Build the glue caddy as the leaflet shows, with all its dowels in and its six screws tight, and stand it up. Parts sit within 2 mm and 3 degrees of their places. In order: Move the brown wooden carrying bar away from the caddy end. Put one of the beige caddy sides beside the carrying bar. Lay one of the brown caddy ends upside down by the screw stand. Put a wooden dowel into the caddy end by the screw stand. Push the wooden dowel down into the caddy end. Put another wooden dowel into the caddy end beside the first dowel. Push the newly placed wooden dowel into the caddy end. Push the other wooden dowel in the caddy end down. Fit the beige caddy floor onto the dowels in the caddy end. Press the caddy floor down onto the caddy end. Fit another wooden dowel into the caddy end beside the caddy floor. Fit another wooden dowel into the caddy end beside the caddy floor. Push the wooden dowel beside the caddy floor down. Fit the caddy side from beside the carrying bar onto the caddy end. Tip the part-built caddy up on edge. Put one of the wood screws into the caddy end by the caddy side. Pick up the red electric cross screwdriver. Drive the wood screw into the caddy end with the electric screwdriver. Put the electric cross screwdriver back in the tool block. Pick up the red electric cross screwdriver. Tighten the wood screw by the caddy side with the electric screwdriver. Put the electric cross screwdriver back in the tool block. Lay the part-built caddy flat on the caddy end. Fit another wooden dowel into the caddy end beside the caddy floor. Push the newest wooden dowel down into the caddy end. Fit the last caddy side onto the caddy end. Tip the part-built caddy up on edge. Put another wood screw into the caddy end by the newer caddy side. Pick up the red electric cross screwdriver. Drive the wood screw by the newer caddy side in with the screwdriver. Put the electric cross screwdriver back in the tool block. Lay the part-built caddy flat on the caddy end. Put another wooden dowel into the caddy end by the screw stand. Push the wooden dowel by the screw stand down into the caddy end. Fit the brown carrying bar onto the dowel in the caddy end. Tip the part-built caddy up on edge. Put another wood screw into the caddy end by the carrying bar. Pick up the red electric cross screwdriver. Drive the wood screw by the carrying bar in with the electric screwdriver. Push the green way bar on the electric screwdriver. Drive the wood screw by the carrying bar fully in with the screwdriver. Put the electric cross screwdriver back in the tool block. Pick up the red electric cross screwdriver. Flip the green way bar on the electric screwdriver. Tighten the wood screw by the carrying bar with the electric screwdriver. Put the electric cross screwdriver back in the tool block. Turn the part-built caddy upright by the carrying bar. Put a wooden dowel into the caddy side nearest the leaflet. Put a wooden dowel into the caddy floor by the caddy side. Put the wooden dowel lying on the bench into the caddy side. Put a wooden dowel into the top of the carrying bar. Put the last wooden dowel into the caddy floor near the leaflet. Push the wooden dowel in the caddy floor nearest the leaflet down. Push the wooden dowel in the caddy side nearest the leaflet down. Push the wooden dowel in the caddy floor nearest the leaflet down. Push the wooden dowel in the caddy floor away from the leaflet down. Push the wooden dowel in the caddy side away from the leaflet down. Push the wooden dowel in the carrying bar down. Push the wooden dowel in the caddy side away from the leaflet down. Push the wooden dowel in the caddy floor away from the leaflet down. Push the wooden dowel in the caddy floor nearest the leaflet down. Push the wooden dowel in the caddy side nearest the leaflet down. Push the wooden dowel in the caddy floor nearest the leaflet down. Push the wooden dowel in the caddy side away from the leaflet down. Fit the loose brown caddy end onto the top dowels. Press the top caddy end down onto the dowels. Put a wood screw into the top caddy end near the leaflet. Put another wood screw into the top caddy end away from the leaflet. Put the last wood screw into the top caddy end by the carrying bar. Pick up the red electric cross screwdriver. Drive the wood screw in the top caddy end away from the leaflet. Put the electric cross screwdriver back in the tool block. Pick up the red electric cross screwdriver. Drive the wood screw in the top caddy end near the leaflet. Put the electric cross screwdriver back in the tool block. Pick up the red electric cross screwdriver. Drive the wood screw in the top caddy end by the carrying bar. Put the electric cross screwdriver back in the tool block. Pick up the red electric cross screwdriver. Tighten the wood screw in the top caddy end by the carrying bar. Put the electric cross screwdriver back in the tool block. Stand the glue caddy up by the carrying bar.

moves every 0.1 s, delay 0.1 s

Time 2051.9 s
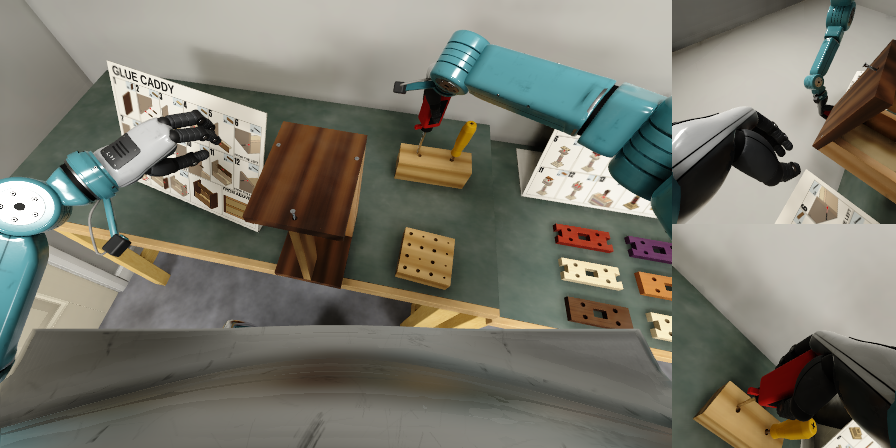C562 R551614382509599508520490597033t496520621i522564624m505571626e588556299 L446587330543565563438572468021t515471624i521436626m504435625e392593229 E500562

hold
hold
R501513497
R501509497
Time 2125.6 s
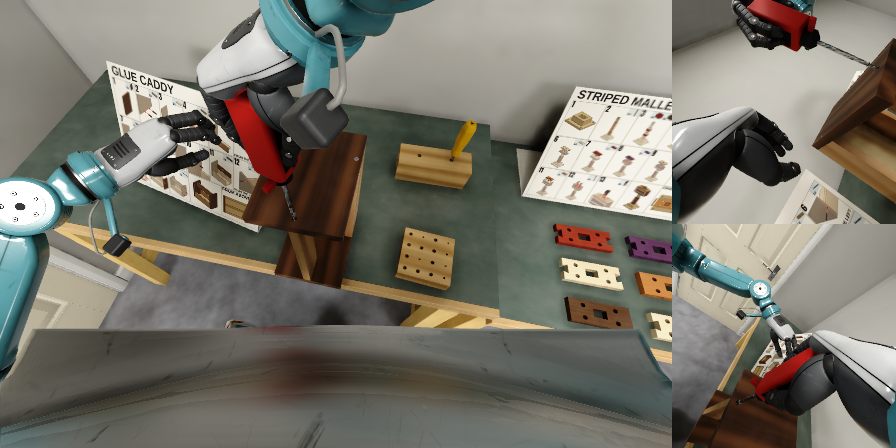C562 R480556300502600505411499545035t515522624i517572625m502572624e572516305 L446587330543565563438572468021t515471624i521436626m504435625e392593228 E500562

Rt506546479m501486496
hold
hold
hold
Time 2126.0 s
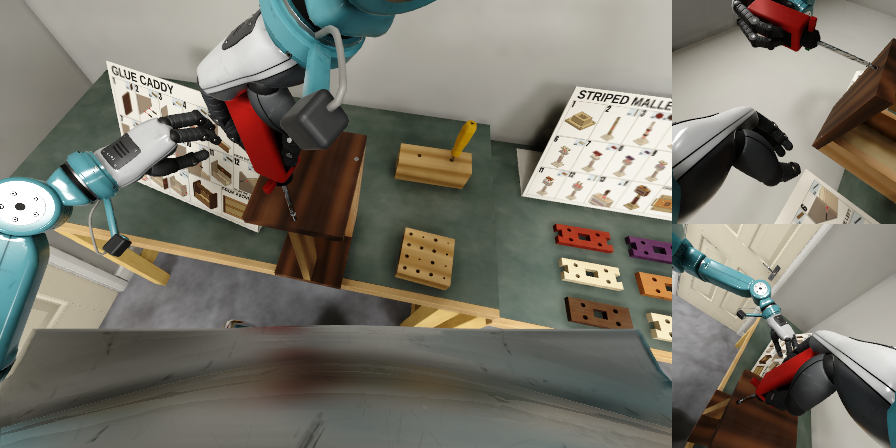C562 R480556300502600505411499545035t514522624i517572625m502572625e572516305 L446587329543565563438572468021t515471624i521436626m504435625e392593228 E500562

hold
hold
hold
hold
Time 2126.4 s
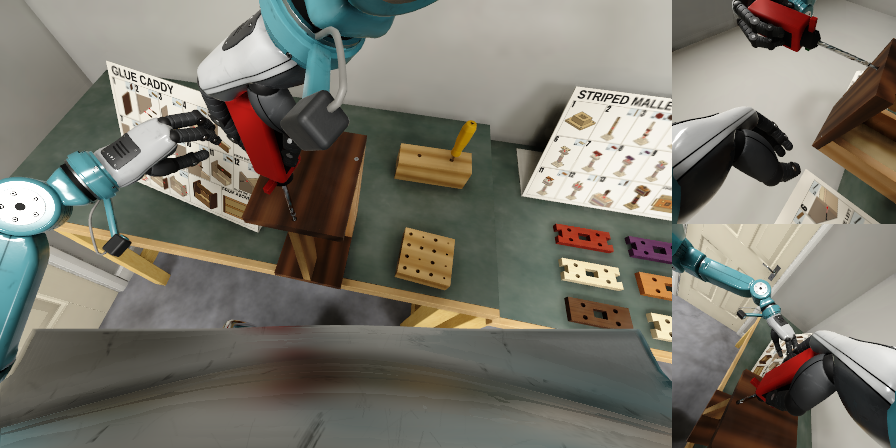C562 R480556300502600505411499545035t514522624i517572625m502572625e572516305 L446587329543565563438572468021t515471624i521436626m504435625e392593228 E500562

hold
hold
R500506501
R500507501t506546479m501485495
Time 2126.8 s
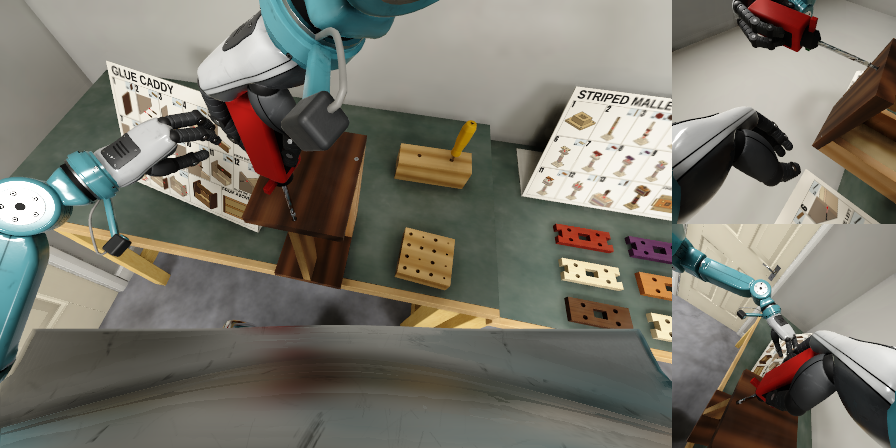C562 R480556300502600505411499545035t514522624i517572625m502572625e572516305 L446587329543565563438572468021t515471624i521436626m504435625e392593228 E500562

hold
R500508501
hold
R501508501
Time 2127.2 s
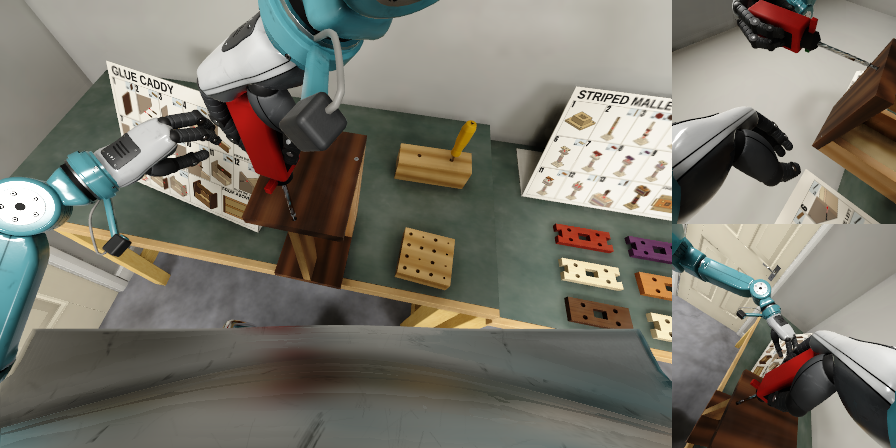C562 R480556300501600505411499545035t510522624i518571625m502573625e572516305 L446587330543565563438572468021t515471624i521436626m504435625e392593228 E500562

hold
hold
hold
hold
